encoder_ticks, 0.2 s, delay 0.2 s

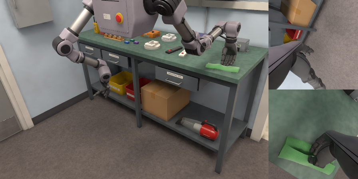R joints 36 4 66 3 -105 -4, 524 -304 908, -65 -3 -76, 76 3 -65, 13, tips 15 33 124, 22 61 125, 5 61 125, -12 61 122, -31 62 109. L joints -54 14 109 157 54 -165, -17 328 695, -50 46 -74, -85 -11 51, 96, tips 15 12 123, 26 -105 124, 5 -106 125, -16 -106 122, -40 -102 103. Torso joints 529. Base. Camera -727 -780 1486, 59 62 -51, 69 -72 -8
2453,2089,2803,2077,848,2004,13,15,33,124,22,61,125,5,61,125,-12,61,122,-31,62,109,1428,2209,3285,3832,2662,170,96,15,12,123,26,-105,124,5,-106,125,-16,-106,122,-40,-102,103,529,0,0,2048

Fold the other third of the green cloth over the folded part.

2513,2086,2717,2072,875,2000,13,15,33,124,22,61,125,5,61,125,-12,61,122,-32,62,109,1428,2209,3285,3832,2662,170,96,15,12,123,26,-105,124,5,-106,125,-16,-106,122,-40,-102,103,529,0,0,2048
